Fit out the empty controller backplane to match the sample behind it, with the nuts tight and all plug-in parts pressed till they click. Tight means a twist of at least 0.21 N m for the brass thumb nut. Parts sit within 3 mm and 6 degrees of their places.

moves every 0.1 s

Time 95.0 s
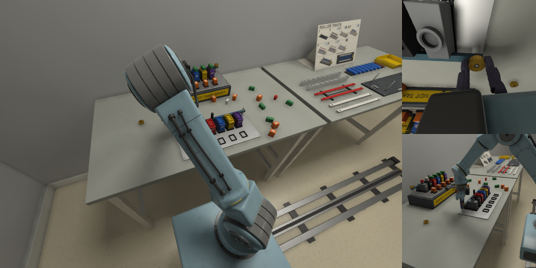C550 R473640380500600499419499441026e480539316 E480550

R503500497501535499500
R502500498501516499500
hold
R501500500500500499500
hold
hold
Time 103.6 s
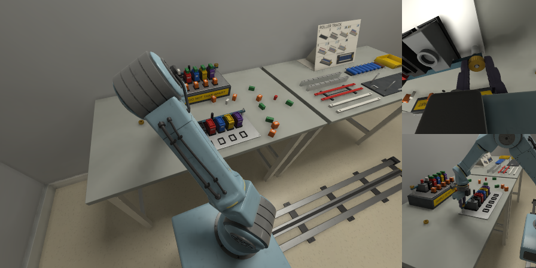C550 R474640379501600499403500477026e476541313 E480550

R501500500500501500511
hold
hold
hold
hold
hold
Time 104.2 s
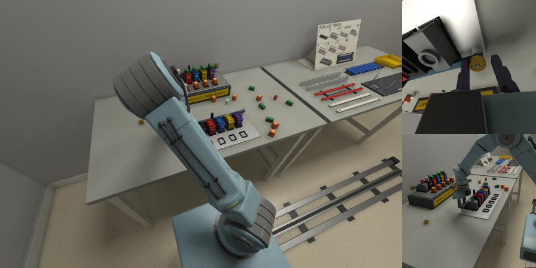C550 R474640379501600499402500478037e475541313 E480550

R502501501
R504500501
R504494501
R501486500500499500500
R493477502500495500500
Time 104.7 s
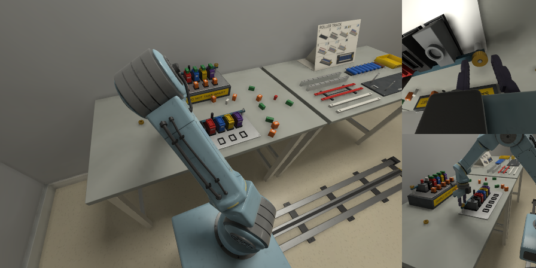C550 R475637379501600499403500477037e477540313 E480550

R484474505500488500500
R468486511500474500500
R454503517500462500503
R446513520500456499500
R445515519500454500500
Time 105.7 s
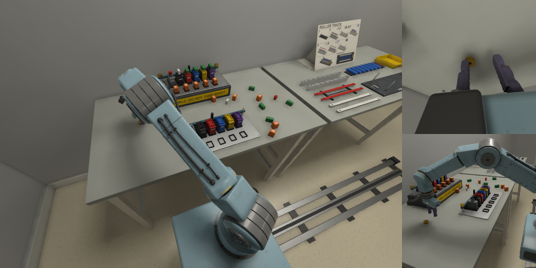C550 R425642397501600500510500401040e467562330 E480550

R464512512501471500500
R478511508500482501500
R488510504500490501500
R496506502500496500500
R498502500
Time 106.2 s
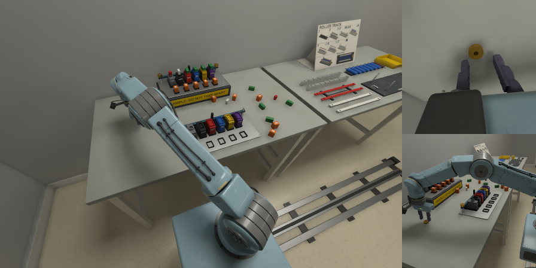C550 R416646400501600500535500406040e463574337 E480550

hold
hold
hold
R501506502
R503512503500500501500
R503514501
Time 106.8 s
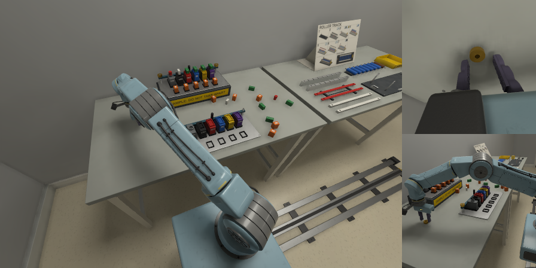C550 R417649400500600500535500406040e464575337 E480550

R503511499
R501507498
hold
hold
R500500500500500500460
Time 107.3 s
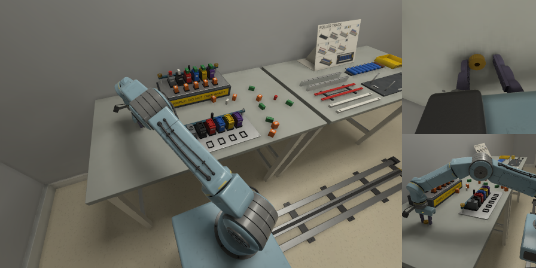C550 R418652400500600500535500406040e463575337 E480550

hold
hold
hold
hold
hold
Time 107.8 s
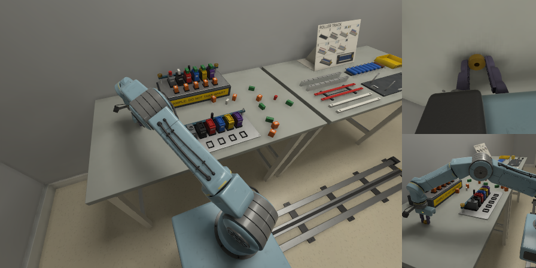C550 R418652400500600500535500406027e463575337 E480550

hold
hold
R503494501500498500500
R507489501500495500500
R518485501500487500500
R529486501500477499500
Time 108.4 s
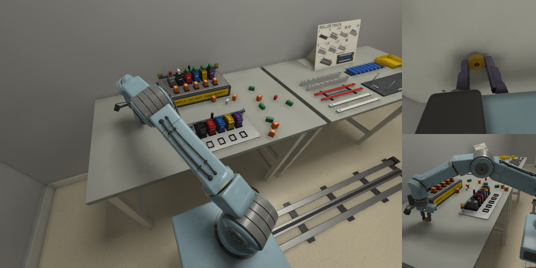C550 R421648400500600500544500410027e466571337 E480550

R543488503500467499500
R551491503500460500500
R556492503500457500500
R557491503500456499500
R557492503500455499500e546476508
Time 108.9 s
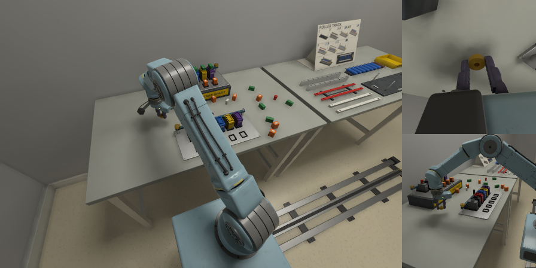C550 R448643402499600500593501463027e486553340 E480550

R558492503500455499500e548478507
R559492503500454499500
R558492503500454499500
R558493503500454499500
R558493503500455499500
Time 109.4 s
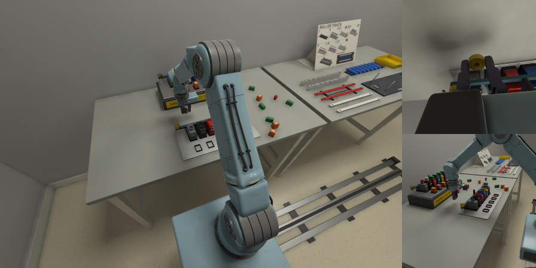C550 R480639403500600500589500546027e511543342 E480550

R557492503500456499500
R556492503500456500500
R555492503500456500500
R554493503500457499500
R555493503500458499500
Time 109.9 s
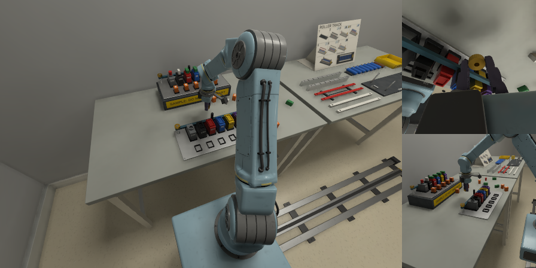C550 R510635405500600500527500596027e534539340 E480550

R554493503500458500500
R553493503500458500500
R552493502500459500500
R552494502500460500500
R552494503500459499500
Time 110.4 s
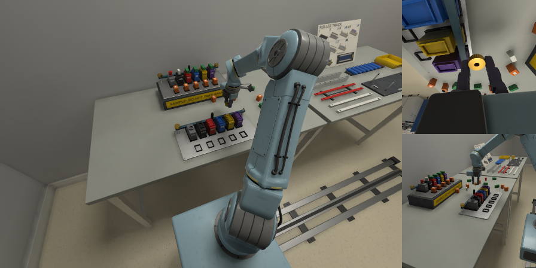C550 R538631406500600500452500588027e554539337 E480550

R549495503500461499500
R542499502500466500500
R534505502500473500500
R521509501500483500500
R508509501500493500500
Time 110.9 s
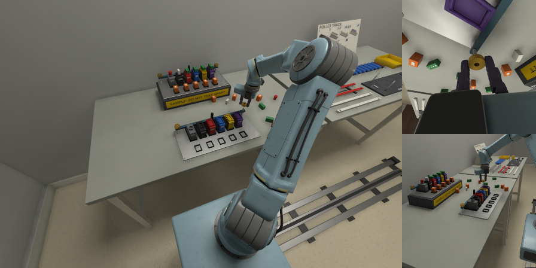C550 R558632407499600500413499550027e567543335 E480550

R503506500500497499500
hold
hold
hold
hold
R499503502499500501500
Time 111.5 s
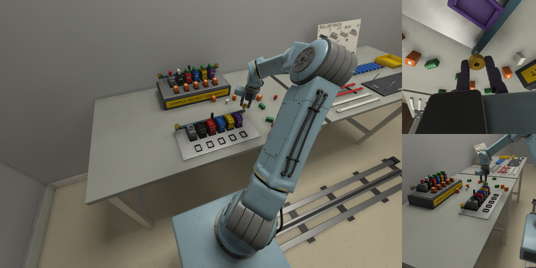C550 R559633407500600500412500547027e568543336 E480550

R498506503
R498509503
R499509501
R500510500
R499510499
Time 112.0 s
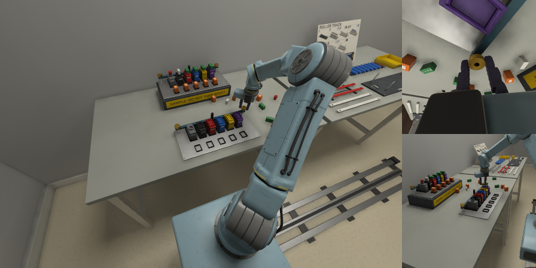C550 R559638408500600499412500547027e568546338 E480550

R499506500
hold
hold
R498502498500515501500
R496502496500532501500
R495502496499544500500e490495500
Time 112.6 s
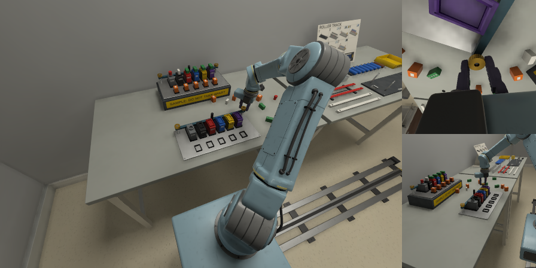C550 R558639408499600500425500566026e566545338 E480550

R494502496499551501500e487495500
R493502497500553501500e483494501
R492502498500555500500
R492502499499555500500
R491502501499556500500
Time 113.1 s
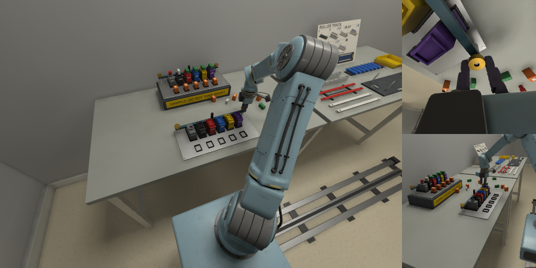C550 R556639406499600500513501599026e558542339 E480550

R492502502500556500500
R492501504500555501500
R493501505500555501500
R494501506500556501500
R495501507499555501500
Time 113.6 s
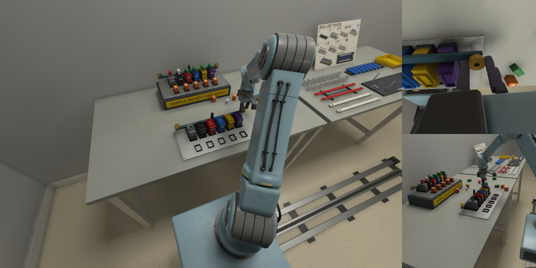C550 R553639408499600500588500548026e546541341 E480550

R497501507500556501500
R498501508500556501500
R499501507500555501500
R501501507500556501500
R502501506500555501500
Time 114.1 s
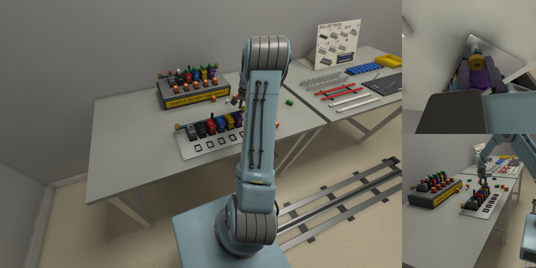C550 R553639411500600500580500441026e536543345 E480550

R504501505500556501500
R504501504500557501500
R505501503500556500500
R505501501500556500500
R506501500500556501500
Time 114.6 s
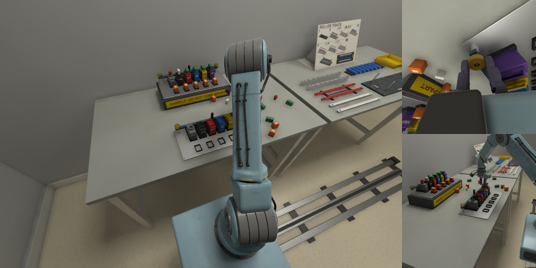C550 R555639413500600499500499400026e527547348 E480550

R505501498500555501500
R505501497500556500500
R504501496500555500500
R503501494500556500500
R502501494500557500500
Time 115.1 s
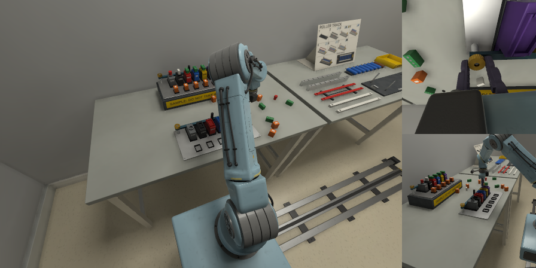C550 R559639411500600500409499459026e518551351 E480550

R500500493499555500500e482509504
R499500493499556500500
R497500493500556500500
R496500493500554500500
R495500494500549501500
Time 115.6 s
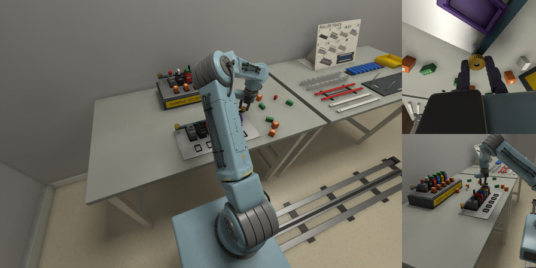C550 R559639408500600499418500557026e507558353 E480550

R495500495500541501500e479517505
R496499497500526500500e484514504
hold
hold
R498499499499500501511
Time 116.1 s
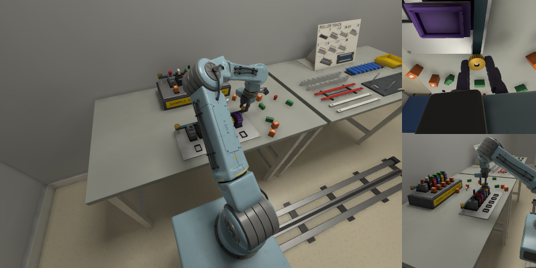C550 R558639407500600500447500585026e501563355 E480550

hold
R498500500
hold
R499500501500498500500
R502500501501485500500
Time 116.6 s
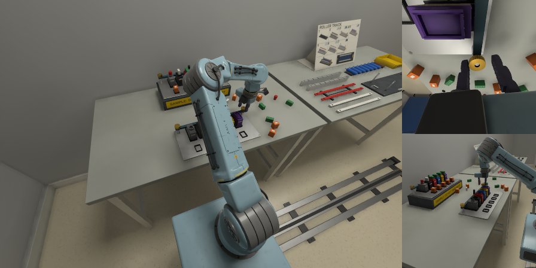C550 R558639407499600499446501584038e501563355 E480550

R505500501501469500500
R506500503500456500500
R504500506500448500500
R503499508500445500500
R501499509500445500500
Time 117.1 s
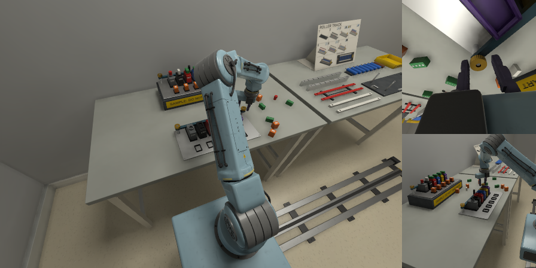C550 R560639409500600499402500519038e511555353 E480550

R499500509500445501500
R498500508500445501500
R497499507500445500500
R494500506500446500500
R493500505500445500500
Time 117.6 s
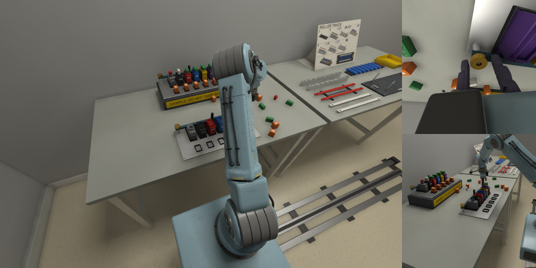C550 R558639413500600499434499425038e522550351 E480550

R493500504501446500500
R492500502500445500500
R491500500500444500500
R492499499500446500500
R492500497500445500500
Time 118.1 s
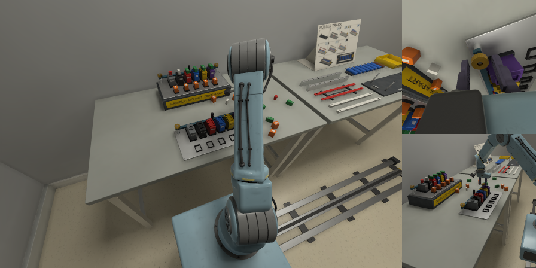C550 R554639414500600500531500405038e530546348 E480550

R493500495500445500500
R494500493500445500500
R496500493500445500500
R497500492500445500500
R499500492500445500500
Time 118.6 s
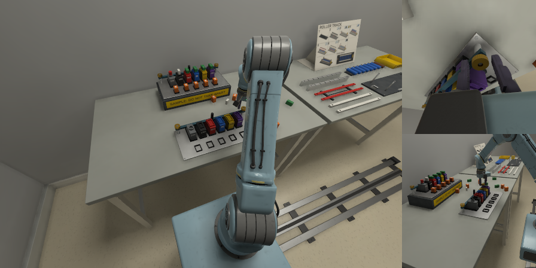C550 R551639410499600499597501478038e539542344 E480550

R500500491501445500500
R502500492501445500500
R504500492500445500500
R506500494500445500500
R507500495500445500500
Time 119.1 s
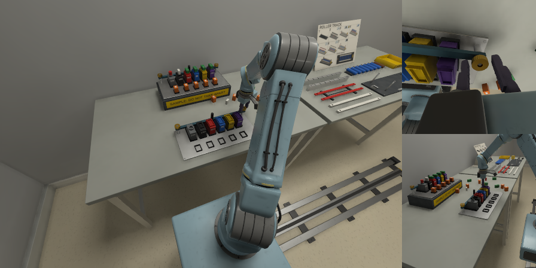C550 R552639407499600499576501565038e550541340 E480550

R508500496500444500500
R508501498500445500500
R509501499500445500500
R508500501501446500500
R508500503501446500500
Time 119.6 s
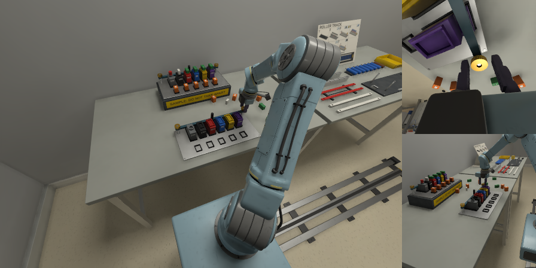C550 R556639405499600499483501598038e561542338 E480550

R507500504500447500500
R504501506500452500500
R501500507500459500462
R500500505500474500500
hold
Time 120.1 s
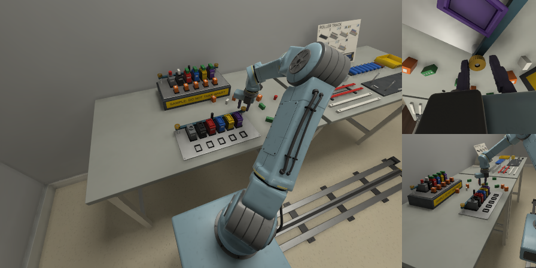C550 R559639408499600499412500547029e568546339 E480550

R499500501
hold
hold
hold
R498500499500514500500
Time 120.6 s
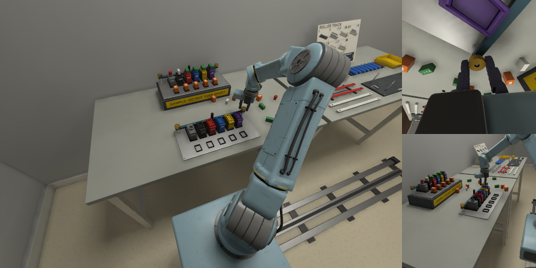C550 R559639408499600499411500546027e568546339 E480550

R497500498500531500500
R496500497500543501500
R494500497500550500500
R494500498500553500500
R493500499500556501500
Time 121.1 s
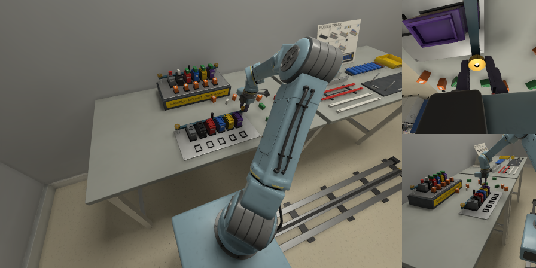C550 R557639406499600499470500595027e561543339 E480550

R493500500500556500500
R492500501500556500500
R493500502500557500500
R493500504500558500500e482499504
R494500505500559501500
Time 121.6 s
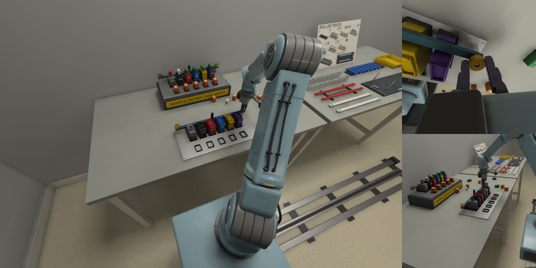C550 R554639407499600500568501573027e550541340 E480550

R495500506500558501500
R496500506500559500500
R498500507500559500500
R499500507499559501500
R500500507500559501500
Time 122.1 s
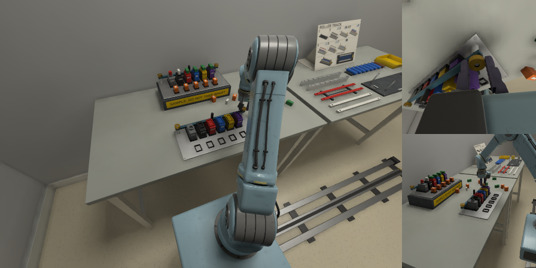C550 R552639410500600500599500485027e540542344 E480550

R502500506500559501500
R503500505500559501500
R504500504500558500500
R504500503500558500500
R505500501500558501500
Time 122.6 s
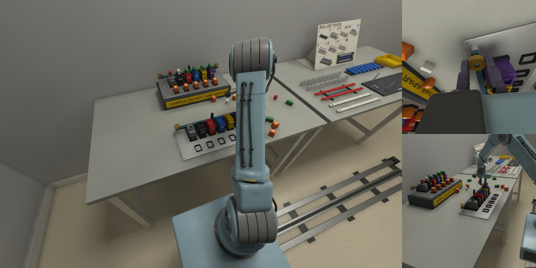C550 R554639413500600500532500405027e530546348 E480550

R505500500500558501500
R505500499500558501500
R504500497500558500500
R503500496500558500500
R502500495500557501500
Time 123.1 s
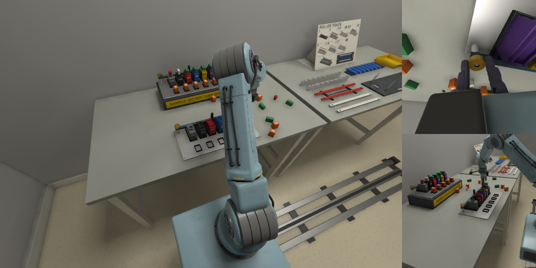C550 R558639412500600499423499437027e520550351 E480550

R501500494500557501500
R500500494500558500500
R499500494500555500500
R498500495500549501500
R497500496500535500500
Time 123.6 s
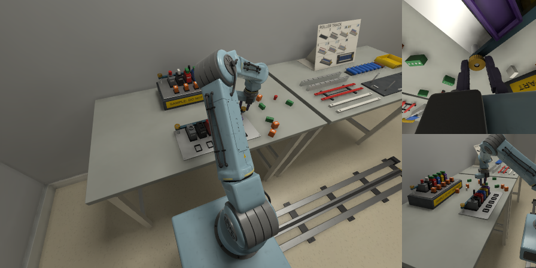C550 R559639409500600499403500525027e509557353 E480550

R498500498500517500500
hold
hold
R498500500500500501511
hold
